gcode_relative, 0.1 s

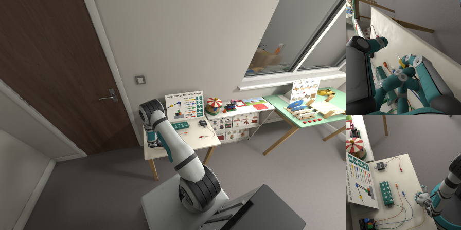R 452 -162 47, -18 -77 -61, 72 32 -62, 47, tips 0 -61 146, 10 -6 147, -12 -18 92, -9 8 147, 14 5 119. Base. Camera 13 145 965, 60 -37 -71, -52 -86 0

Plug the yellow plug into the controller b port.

G91 G1 X5.0 Y-4.2 Z4.6 A1.9 B-1.7 C-1.1 S31.7
